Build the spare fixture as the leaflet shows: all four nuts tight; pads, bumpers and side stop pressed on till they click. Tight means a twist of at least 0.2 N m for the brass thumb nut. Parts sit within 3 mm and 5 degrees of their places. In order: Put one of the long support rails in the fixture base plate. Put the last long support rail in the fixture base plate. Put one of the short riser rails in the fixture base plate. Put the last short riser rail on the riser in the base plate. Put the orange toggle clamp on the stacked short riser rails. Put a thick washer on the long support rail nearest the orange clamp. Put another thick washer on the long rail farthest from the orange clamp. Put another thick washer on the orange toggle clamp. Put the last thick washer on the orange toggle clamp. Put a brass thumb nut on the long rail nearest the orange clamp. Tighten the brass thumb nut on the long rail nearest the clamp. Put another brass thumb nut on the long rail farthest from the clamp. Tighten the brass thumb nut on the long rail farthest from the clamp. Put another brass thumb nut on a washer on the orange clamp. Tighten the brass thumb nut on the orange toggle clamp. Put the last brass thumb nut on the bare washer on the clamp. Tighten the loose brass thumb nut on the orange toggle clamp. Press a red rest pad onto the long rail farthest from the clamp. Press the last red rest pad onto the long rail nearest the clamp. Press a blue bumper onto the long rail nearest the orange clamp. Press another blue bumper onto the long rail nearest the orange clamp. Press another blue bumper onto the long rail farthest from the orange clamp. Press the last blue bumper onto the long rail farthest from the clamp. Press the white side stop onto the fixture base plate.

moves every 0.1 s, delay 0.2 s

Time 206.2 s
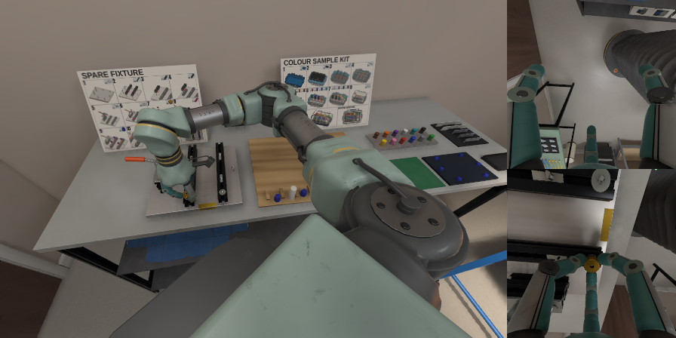C549 R452620332500600500473500404021t500483647i516509647m484509647e517562358 L393556226500600500573500568142t500582647i571459647m429459647e401493156 E457549

hold
Ri470481477m530485478
hold
Rm531486478
R501498499500501500500
R501498499500508500500
R501498499500516500500
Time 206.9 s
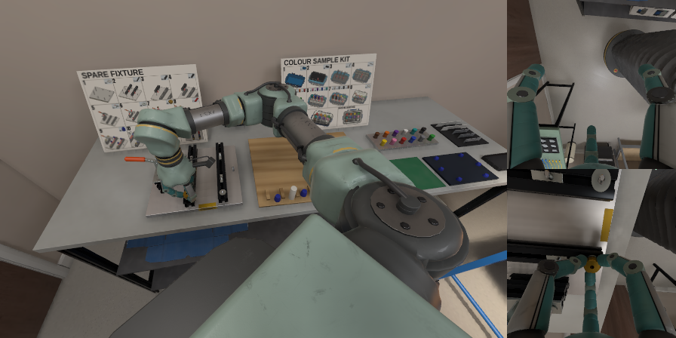C549 R452620331500600500473500404018t500484646i515509646m484507646e517562358 L393556226500600500573500568142t500582647i571459647m429459647e401493155 E457549

R502498499500521500500m531487478
R502498499500523500500
R502498499500523500500
R503498498500523500500i467485476m527484479
